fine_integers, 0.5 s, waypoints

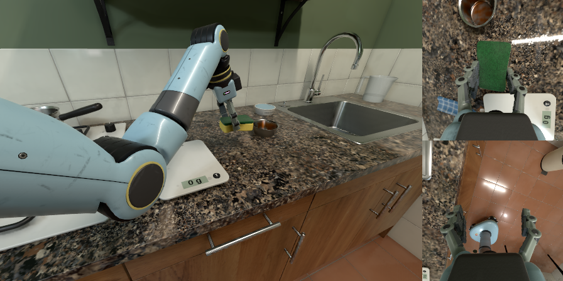R 672 -390 156, 12 -13 -99, -39 -92 7, 104. L 627 176 89, 37 -17 -91, -76 -62 -20, 52. Head 24 29. Camera 155 37 289, 80 36 -48, 41 -91 0
67227,-39016,15641,29736,-5953,2127,10399,62712,17567,8944,-27344,13638,-6529,5233,4223,5006

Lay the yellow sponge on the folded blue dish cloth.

67235,-39016,15642,29730,-5949,2134,10396,62315,28023,8643,-29082,4214,-5775,5129,4229,4998
